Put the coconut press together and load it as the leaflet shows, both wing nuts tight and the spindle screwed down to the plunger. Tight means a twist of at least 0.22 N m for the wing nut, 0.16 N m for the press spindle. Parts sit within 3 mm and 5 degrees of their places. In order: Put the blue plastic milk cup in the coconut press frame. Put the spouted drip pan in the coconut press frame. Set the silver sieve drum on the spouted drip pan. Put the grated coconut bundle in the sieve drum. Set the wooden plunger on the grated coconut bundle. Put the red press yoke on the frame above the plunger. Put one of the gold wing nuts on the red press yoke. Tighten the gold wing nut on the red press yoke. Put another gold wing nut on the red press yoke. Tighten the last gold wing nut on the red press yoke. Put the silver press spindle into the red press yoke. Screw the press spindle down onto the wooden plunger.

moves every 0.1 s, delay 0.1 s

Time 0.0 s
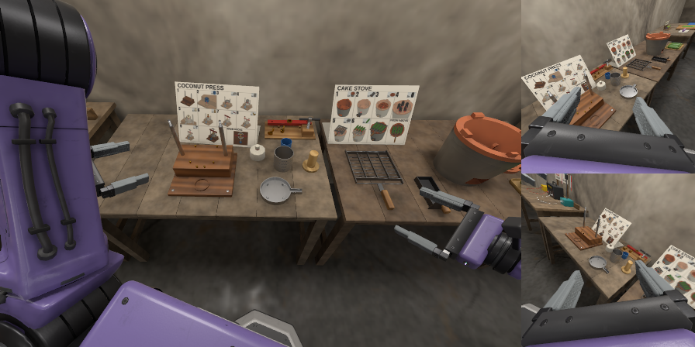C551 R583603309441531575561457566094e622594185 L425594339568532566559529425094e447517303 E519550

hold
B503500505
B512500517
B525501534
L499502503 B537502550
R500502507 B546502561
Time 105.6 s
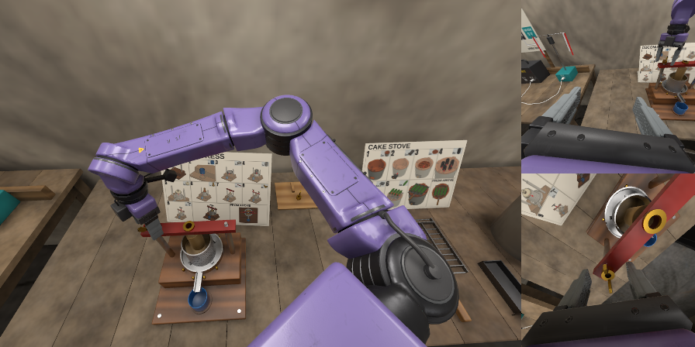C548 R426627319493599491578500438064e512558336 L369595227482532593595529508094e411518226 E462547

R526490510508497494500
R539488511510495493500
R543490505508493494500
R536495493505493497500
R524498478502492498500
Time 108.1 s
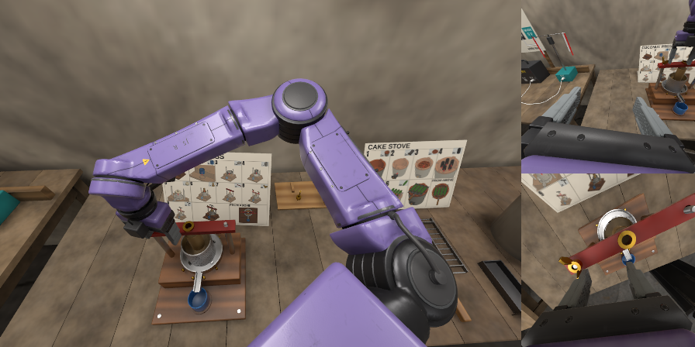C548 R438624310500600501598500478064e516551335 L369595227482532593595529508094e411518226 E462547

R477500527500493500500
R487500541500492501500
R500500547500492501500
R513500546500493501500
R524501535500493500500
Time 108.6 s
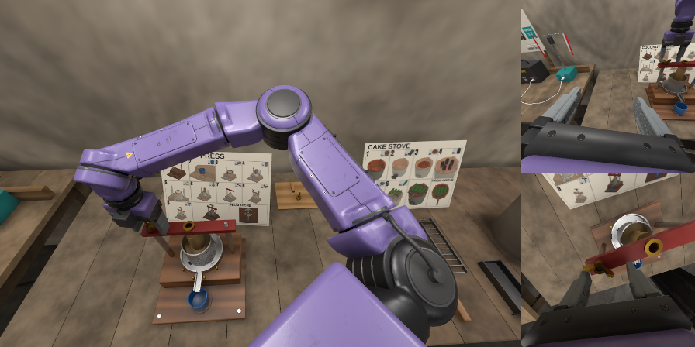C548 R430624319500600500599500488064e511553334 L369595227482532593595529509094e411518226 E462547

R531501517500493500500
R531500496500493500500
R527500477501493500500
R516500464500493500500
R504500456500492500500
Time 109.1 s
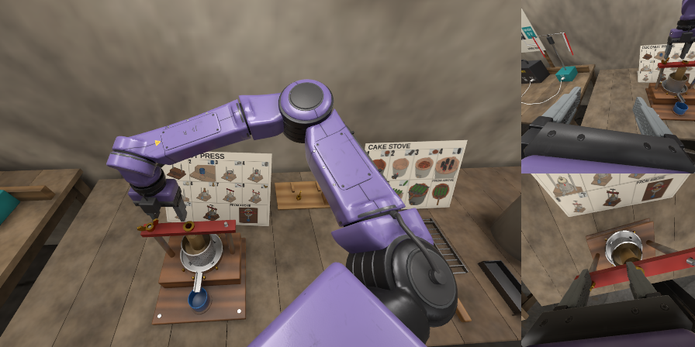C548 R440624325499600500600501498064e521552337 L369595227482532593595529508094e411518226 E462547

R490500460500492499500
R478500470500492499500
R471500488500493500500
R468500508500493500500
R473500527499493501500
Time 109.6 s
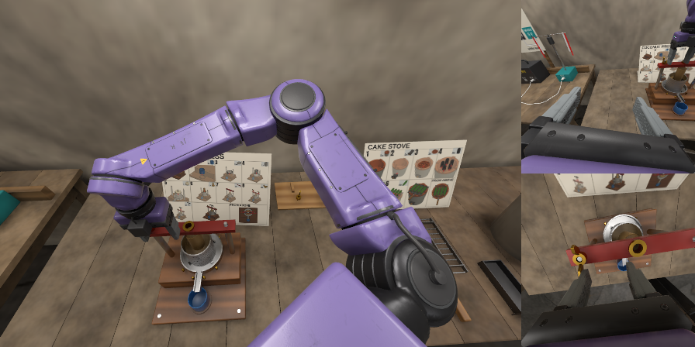C548 R436624312500600501600500508064e515551335 L369595227482532593595529509094e411518226 E462547

R481500542500492500500
R494500547500492501500
R507501546500493501500
R519501534500493501500
R528500516500493500500
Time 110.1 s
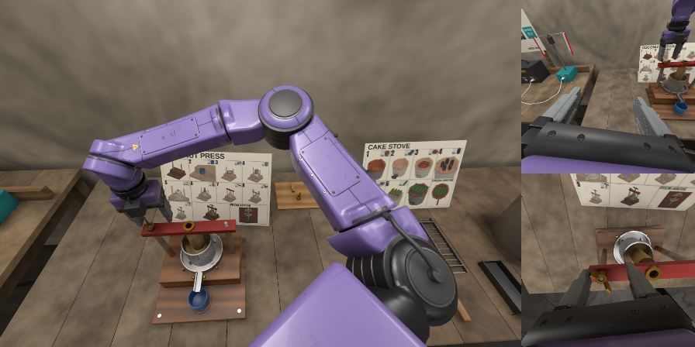C548 R430624326500600500598500518064e513553334 L369595227482532593595529509094e411518226 E462547

R531500496501493500500
R530500477501493500500
R522500464500493500500
R510500458500493499500
R496500461499492499500
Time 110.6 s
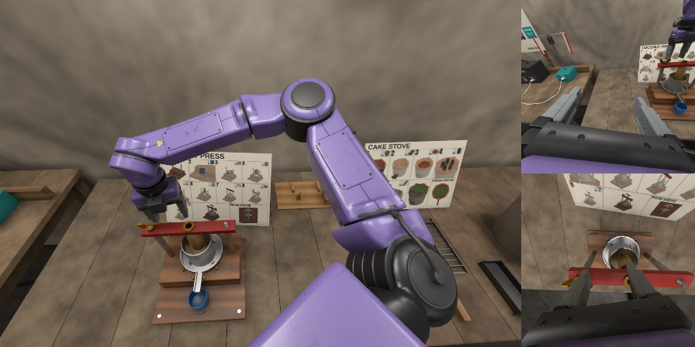C548 R440624324499600501596501527064e522551338 L369595227482532593595529508094e411518226 E462547

R481500471500492499500
R471500488500492500500
R465501508500493500500
R469501525499493500500
R478500538499493500500
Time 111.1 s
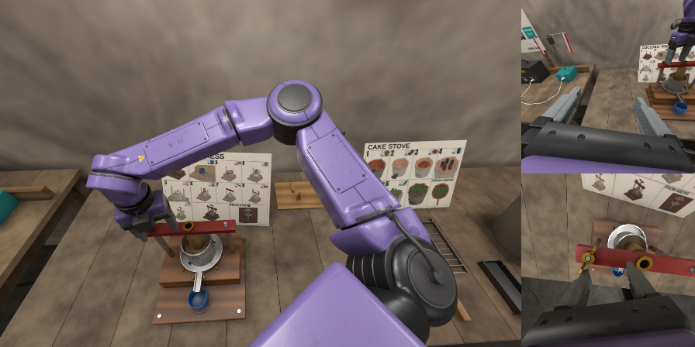C548 R434625315500600501593500537063e514551334 L369595227482532593595529509094e411518226 E462547

R488500537500494501500
R495500527
hold
hold
hold
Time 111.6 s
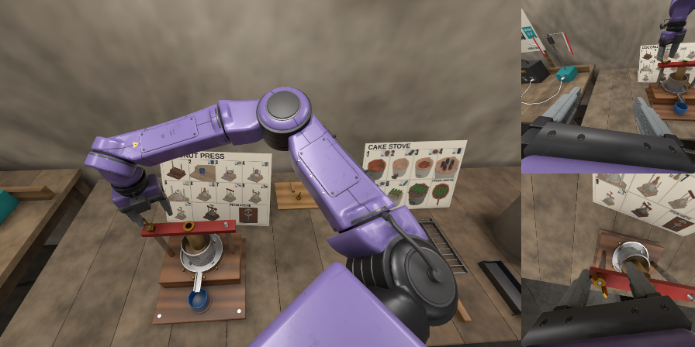C548 R429625327500600500590500544064e511553333 L369595227482532593595529508094e411518226 E462547

hold
hold
hold
R499500495
R497500489500501500478
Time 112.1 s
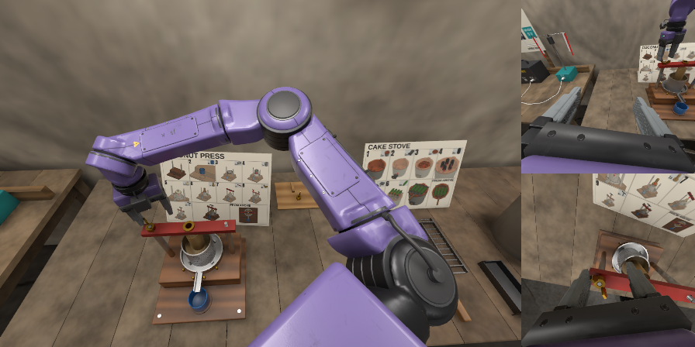C548 R429625327500600500590500544064e511553334 L369595227482532593595529508094e411518226 E462547

R494502480500502500500
R493504476500504500500
R494507480
R497509488
R499508495
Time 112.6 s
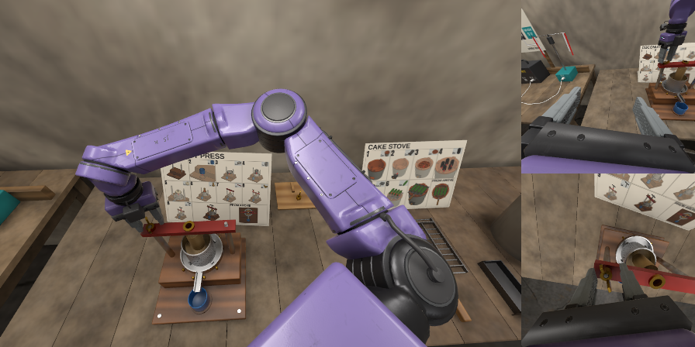C548 R427626321500600500591500541042e508554332 L369595227482532593595529508094e411518226 E462547

hold
hold
hold
R500500500500500500460
R500500500500500500460
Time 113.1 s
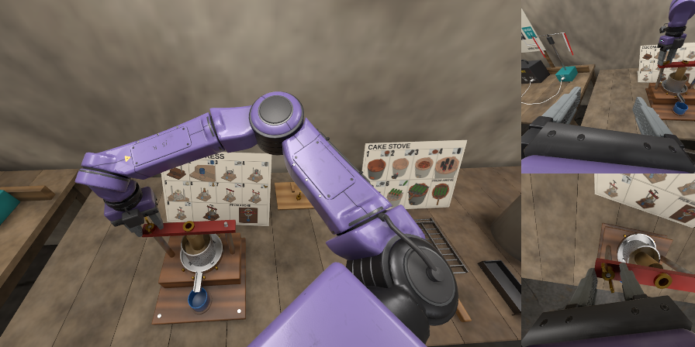C548 R426628319500600500592500540042e508555332 L369595227482532593595529508094e411518226 E462547

R500500500500500500467
hold
R500500500500502500500
R499500500500516500500
R499500500500531500500
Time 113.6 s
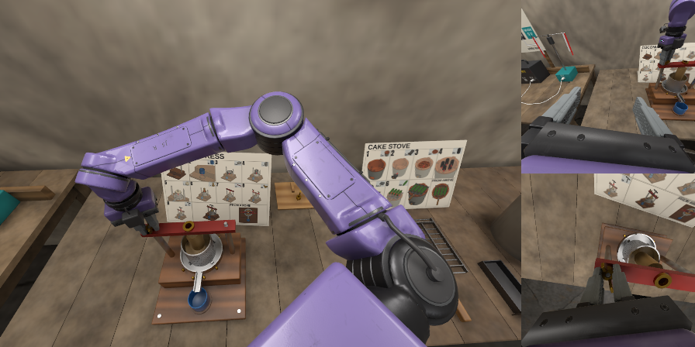C548 R426628319500600500592500539020e508555332 L369595227482532593595529508094e411518226 E462547

R499500500500544500500
R500500500500550500500
R500500500500553500500
R500500500500552500500
R500500500500538500500
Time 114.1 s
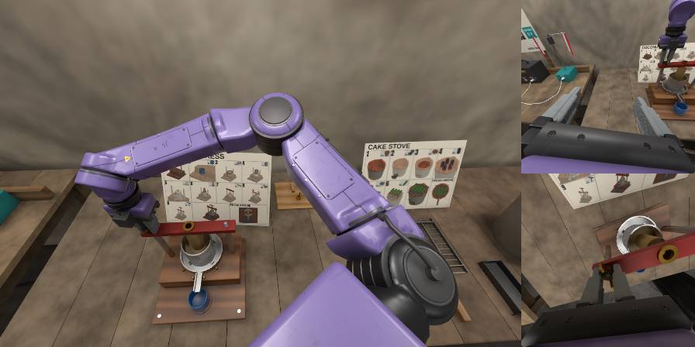C548 R426628319500600500598500482021e508555332 L369595227482532593595529508094e411518226 E462547

R500500500500522500500
hold
R500500500500505500500
hold
hold
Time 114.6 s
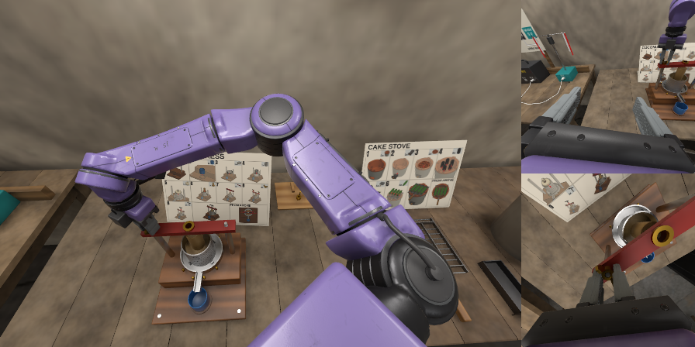C548 R426628319500600500591501459021e508556333 L369595227482532593595529508094e411518226 E462547

hold
R500500500500502500523
hold
hold
hold
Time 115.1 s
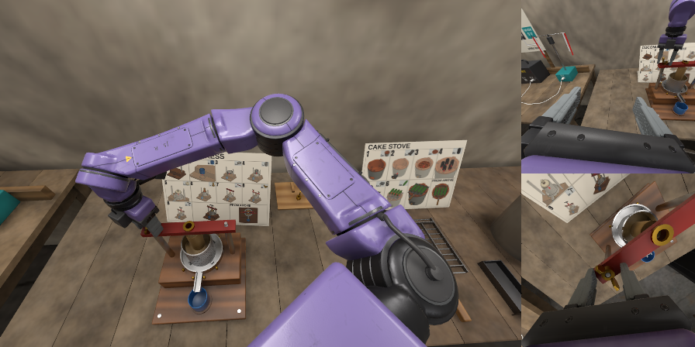C548 R426628319499600500590501457044e508556333 L369595227482532593595529508094e411518226 E462547

R500495500
R500488500
R503476502e504484497
R508464504
R520463510
R537470518
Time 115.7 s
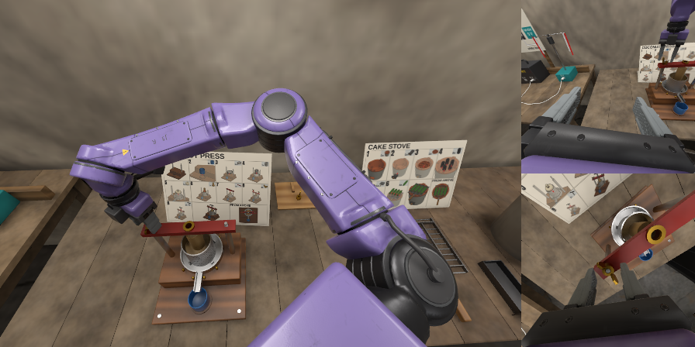C548 R427622320500600500590501457044e509552332 L369595227482532593595529508094e411518226 E462547

R551487525
R560505530
R563519532499499499500
R564527533
R564531532500499499495
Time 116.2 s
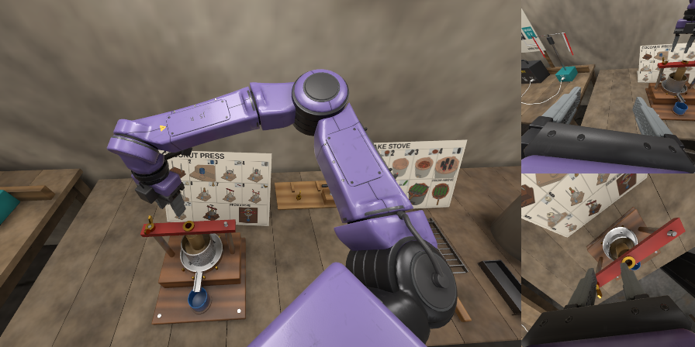C548 R445617329499600500590501457044e528548338 L369595227482532593595529508094e411518226 E462547

R564532532
R564532532
R564532532
R564532532500499499500
R564532532
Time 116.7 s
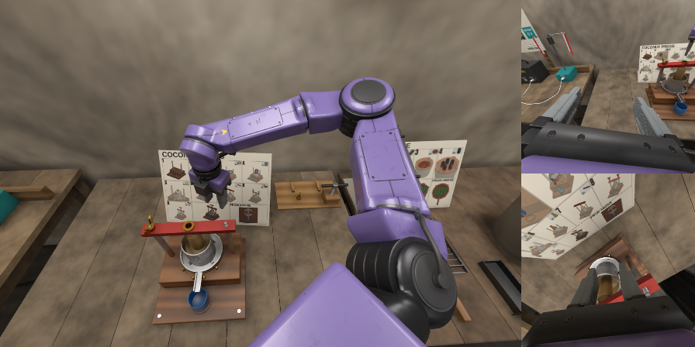C548 R470629341499600500591501458039e552554342 L369595227482532593595529508094e411518226 E462547

R563531532
R563531532
R563531532
R564531532
R564531532
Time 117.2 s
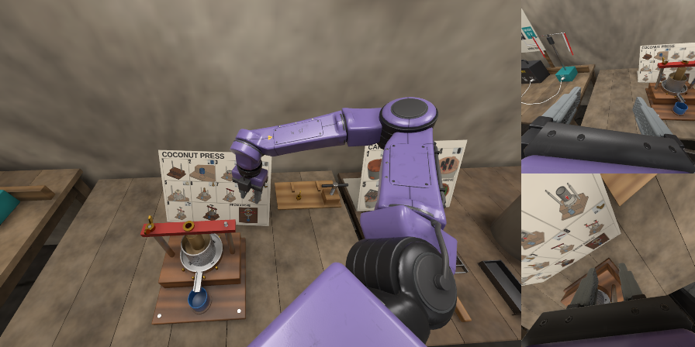C548 R495641354499600500591501459039e574562338 L369595227482532593595529508094e411518226 E462547

R564532533500499499500
R564532533
R564532533
R562532533
R560532535
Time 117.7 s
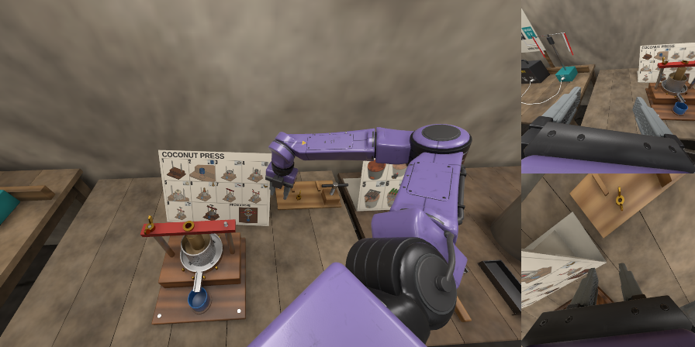C548 R520653367500600500591500460039e590571330 L369595227482532593595529508094e411518226 E462547

R554534539
R546535545501499500500
R535535544
R523532538
R514528527
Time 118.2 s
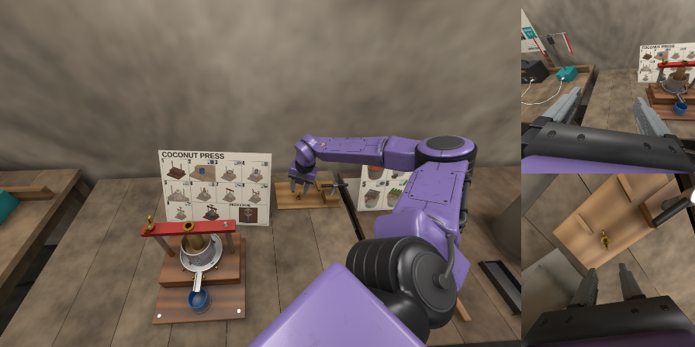C548 R540667382499600500592500460039e592574328 L369595227482532593595529508094e411518226 E462547

R507523515
R502518506
R500513502
R499508500
R500504500500500500500
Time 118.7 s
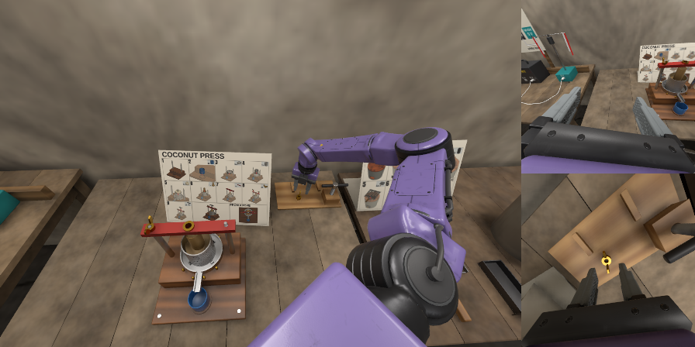C548 R544676388500600500592500460039e586574333 L369595227482532593595529508094e411518226 E462547

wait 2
R500500500
hold
R500501500
R499509501500499500500
R498517501
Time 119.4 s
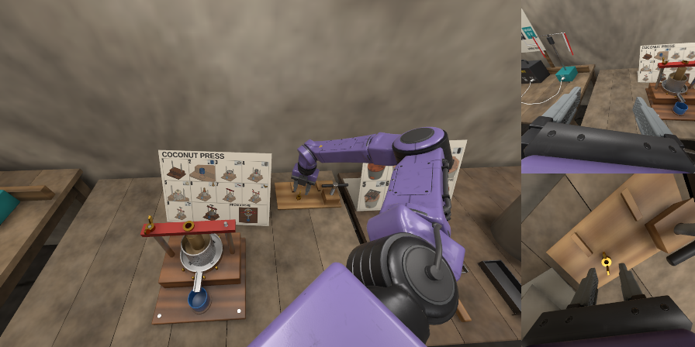C548 R544677388500600500592500460039e585574333 L369595227482532593595529508094e411518226 E462547

R497525501500498499500
R498528501
R498527501500499500500
R500524501
R500517500
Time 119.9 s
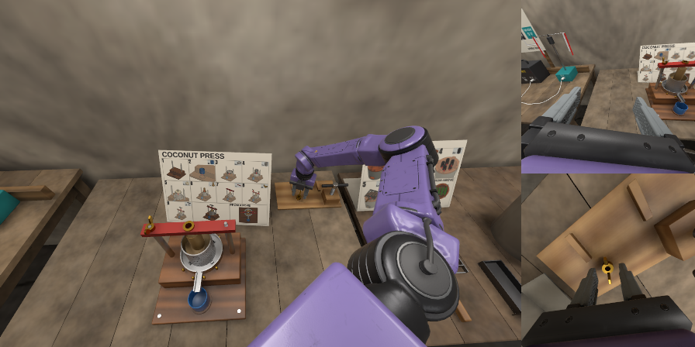C548 R543686389500600500593499462039e580576337 L369595227482532593595529508094e411518226 E462547

R500510500
hold
hold
hold
R500500500500500500461
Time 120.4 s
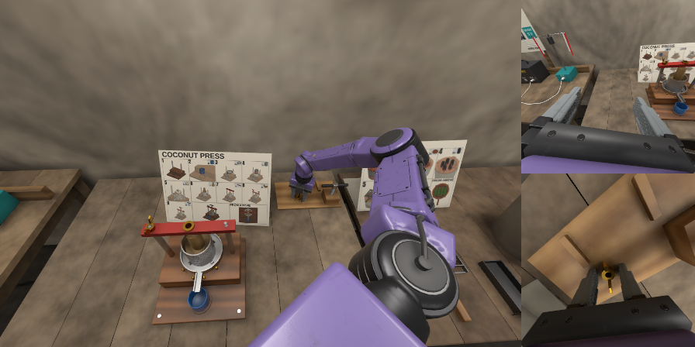C548 R543690389500600500593500462039e577578338 L369595227482532593595529508094e411518226 E462547

hold
hold
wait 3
R500496500
R500491500
R500483499
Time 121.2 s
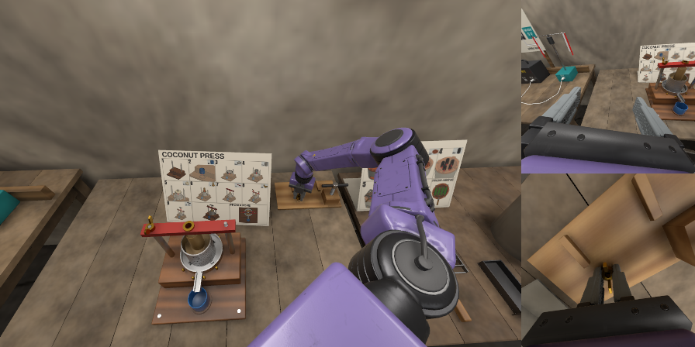C548 R543690389500600500593500462020e577578338 L369595227482532593595529508094e411518226 E462547

R500478499
R501478499
R500482500
R500488500
hold
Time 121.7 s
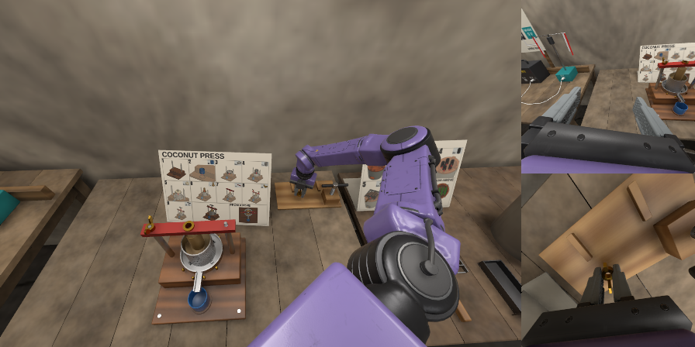C548 R543683389500600500593500462020e581575336 L369595227482532593595529508094e411518226 E462547

hold
hold
hold
R497495496500497500500
R492490491500494500500
R484480481500488500500
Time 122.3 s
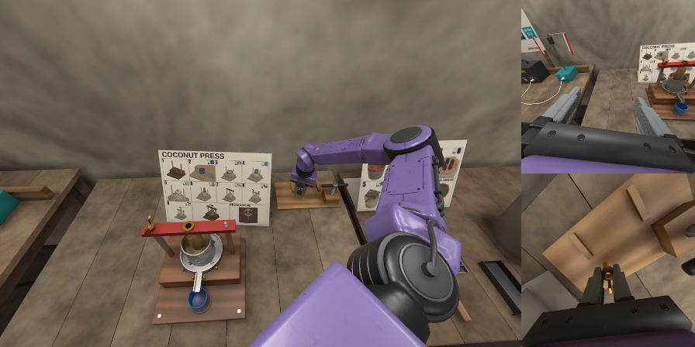C548 R543681389500600500593500463020e582575335 L369595227482532593595529508094e411518226 E462547

R477470473500483500500
R471462465500479500500
R468458461500476500500
R467456459500475500500
R466456459500474500500
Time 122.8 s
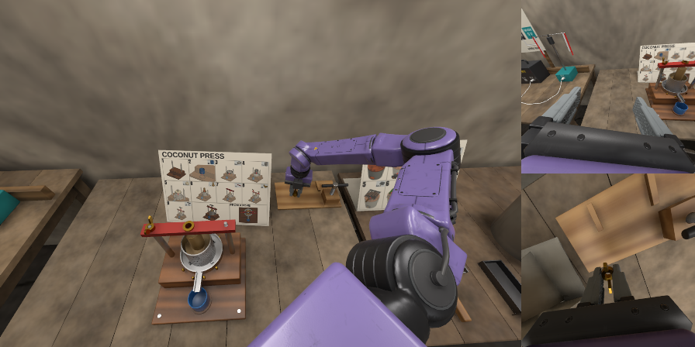C548 R534670379500600500599500484020e589572331 L369595227482532593595529508094e411518226 E462547

R465455459499474500500
R465456459499474500500
R465456459499474500500
R465457458500474500500
R465458457500474499500
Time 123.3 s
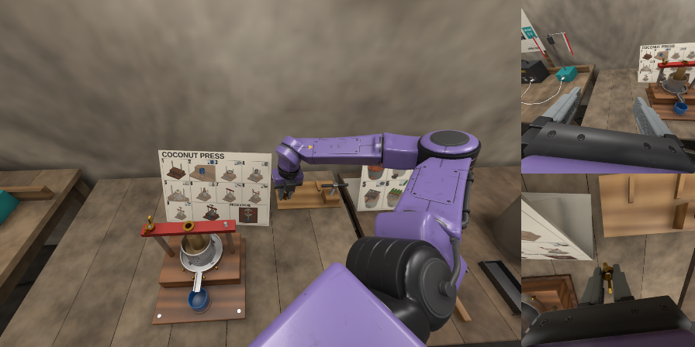C548 R521653363499600501598500519020e593571328 L369595227482532593595529508094e411518226 E462547

R464460456500474499500e486485510
R463461455499474500500e480481512
R463464454499474500500
R462465454499474500500
R462465453499474500500
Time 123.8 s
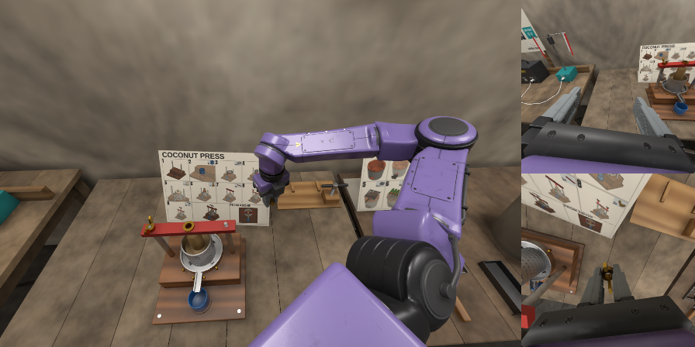C548 R506637346500600501586500552020e587565331 L369595227482532593595529509094e411518226 E462547

R461465453499474500500
R461466453499474500500
R462467454499474500500
R464471456499475500500
R471482464499480501500
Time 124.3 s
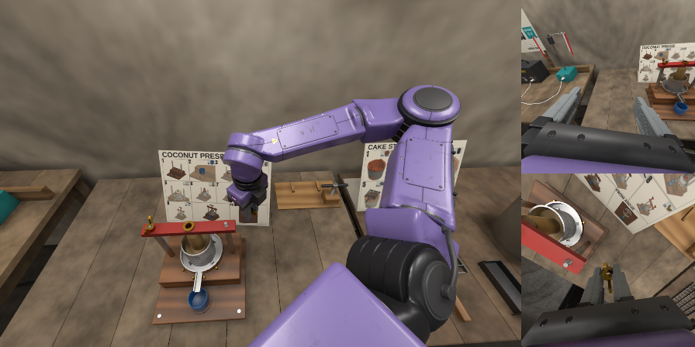C548 R491624328500600501563499578020e573553336 L369595227482532593595529509094e411518226 E462547

R478496474499486501500
R487506485
R494511493
R498509498
hold
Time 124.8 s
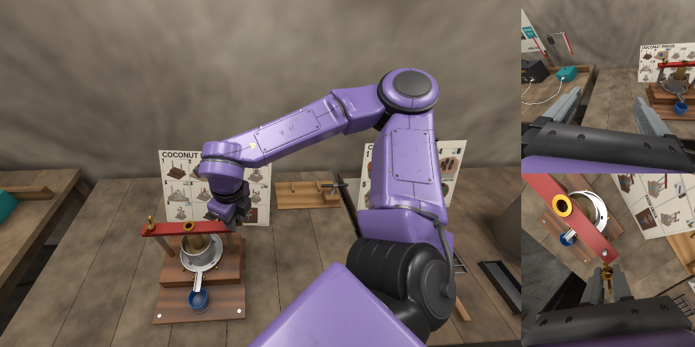C548 R483621318500600500547500588020e562548338 L369595227482532593595529508094e411518226 E462547

hold
hold
hold
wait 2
R494500503
R488501506
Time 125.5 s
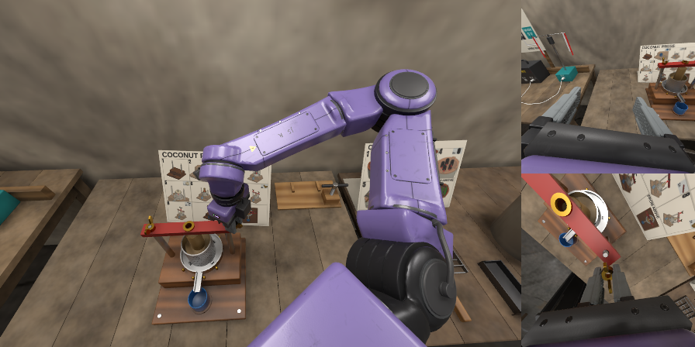C548 R483623318500600500547500589020e562548338 L369595227482532593595529508094e411518226 E462547

R483502509
R482502510
R486503507
R492503504
R498504501
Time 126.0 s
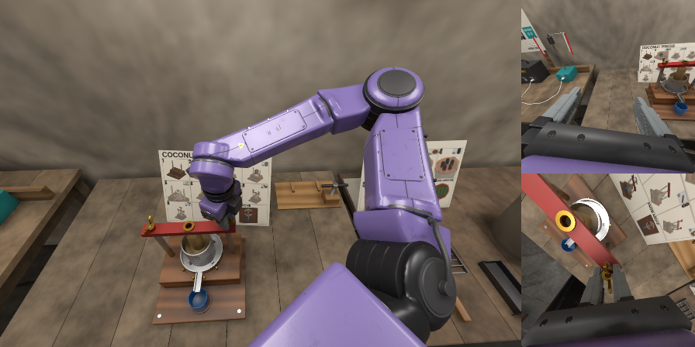C548 R477623321500600500547500588020e557547339 L369595227482532593595529509094e411518226 E462547

R500506500
R501507500
R500508500
R500507500
R500505500
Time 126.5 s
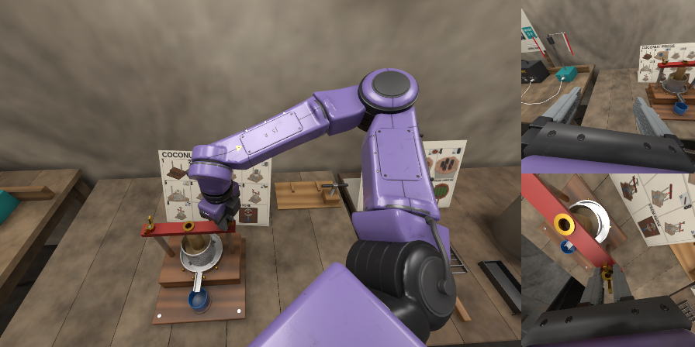C548 R477626321500600500547500589020e556548340 L369595227482532593595529508094e411518226 E462547

hold
hold
hold
R500503500500523500500
R500503500500546500500
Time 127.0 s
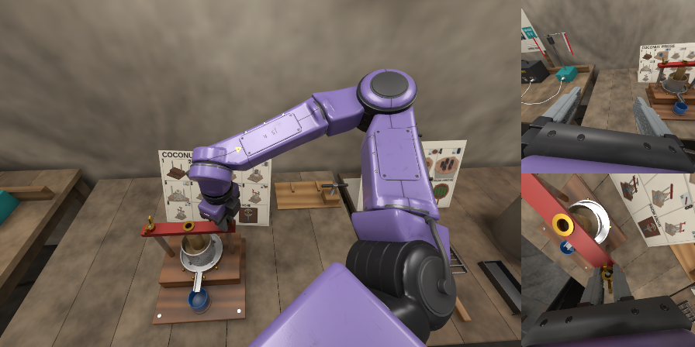C548 R477626322500600500547500589020e555549340 L369595227482532593595529508094e411519226 E462547

R500503500500565500500
R500503500500573500500
R500503500500575501500
R500503500500573501500
R501503500500554501500
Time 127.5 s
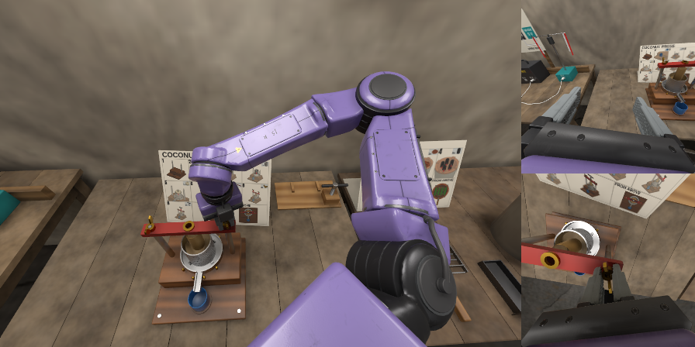C548 R476626322500600500595500532020e555550341 L369595227482532593595529508094e411519226 E462547

R501503500499532500540
R501503500499513500540
R500502500500504500533
hold
R502498502
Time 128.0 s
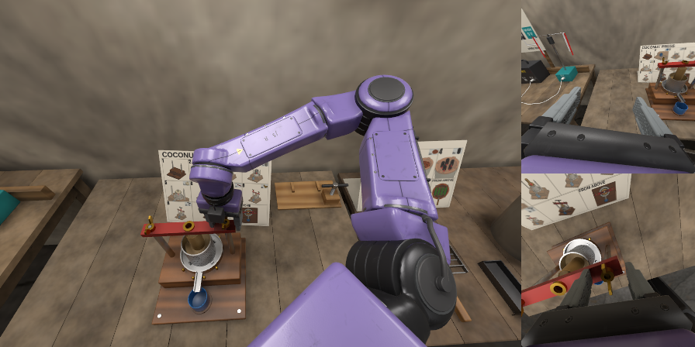C548 R477627321500600500599500485065e556551341 L369595227482532593595529508094e411518226 E462547

R511492514500498500500
R522486526500496500500
R531486528500494500500
R535491520500493500500
R534497501500492499500
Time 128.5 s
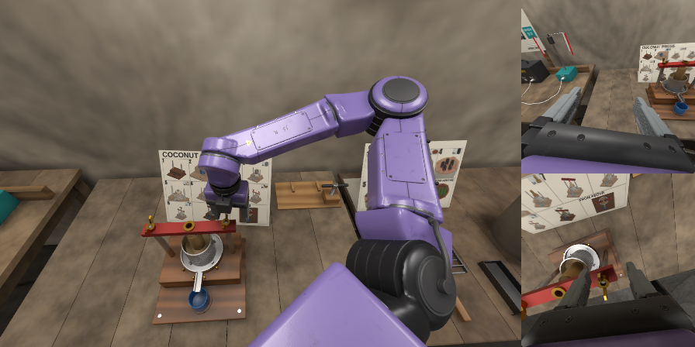C548 R482624327499600500599501488065e564552339 L369595227482532593595529508094e411518226 E462547

R528499482500492499500
R518500466500492499500
R508500458500493499500
R494501459500493499500
R483500466500492500500
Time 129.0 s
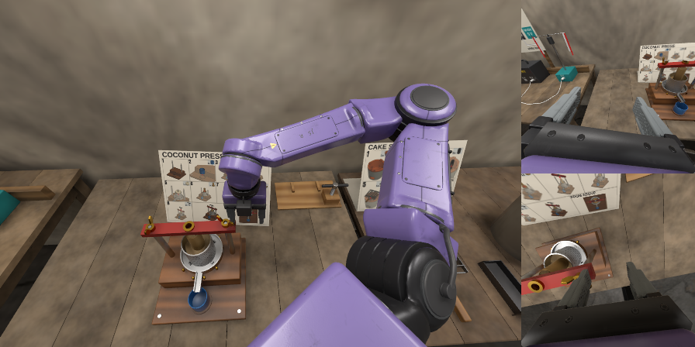C548 R491623321500600501600500499065e573553336 L369595227482532593595529508094e411518226 E462547

R473501483500492500500
R468500501499492500500
R471501522499493500500
R477500537499493501500
R490500546500493501500
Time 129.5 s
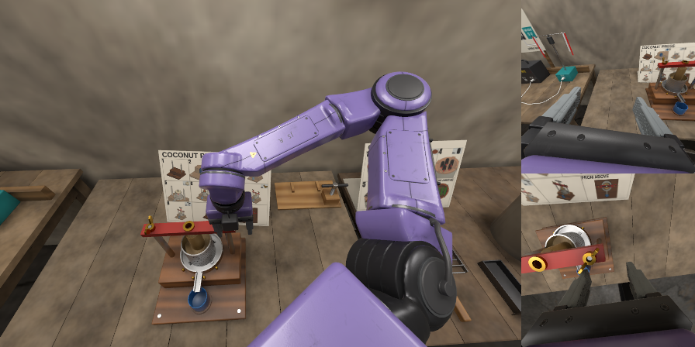C548 R483624316501600500600499509064e560549339 L369595227482532593595529509094e411518226 E462547

R502500547500492501500
R516500538501493500500
R526501523500493500500
R531500502501493500500
R531500483500493500500
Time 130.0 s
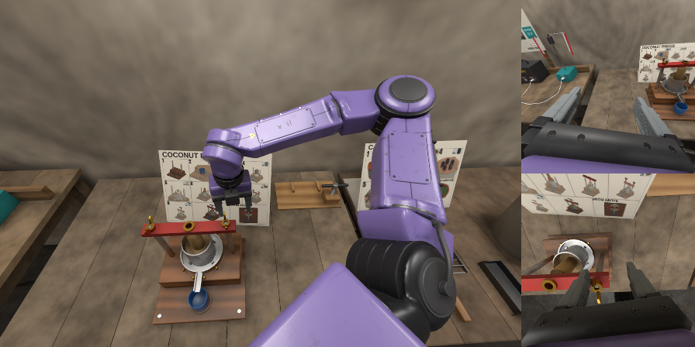C548 R483624331500600500598500519065e565551338 L369595227482532593595529508094e411518226 E462547

R524500467500492500500
R514500459500492500500
R499500459500492499500
R486500466500493499500
R474501483500493499500
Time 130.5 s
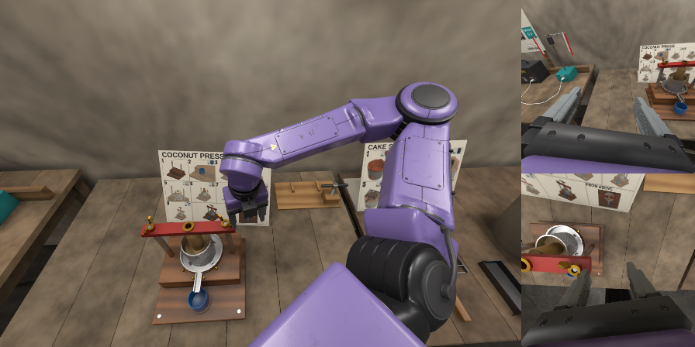C548 R491624321500600500596500529064e572552336 L369595227482532593595529508094e411518226 E462547

R467501501499492500500
R467501521499492500500
R471500536499492501500
R483500544500493501500
R495500545500493501500
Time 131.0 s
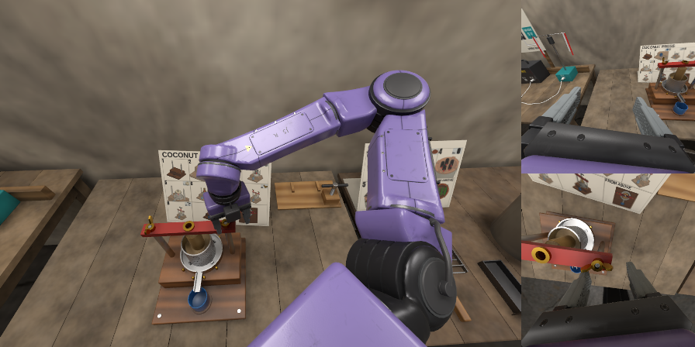C548 R480624321501600500592499539064e560549339 L369595227482532593595529509094e411519226 E462547

R511500536501493501500
R524500522501493500500
R532500502501493500500
R535500484500493500500
R529500470500492500500
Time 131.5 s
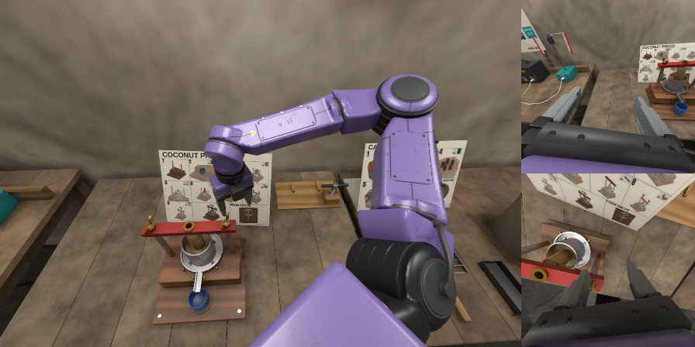C548 R484624334500600500588500547065e566550338 L369595227482532593595529508094e411518226 E462547

R519501461500492500500
R504500461500492499500e495498501
R489500468500493499500e479494506
R474500484500493499500
R464501500499492500500
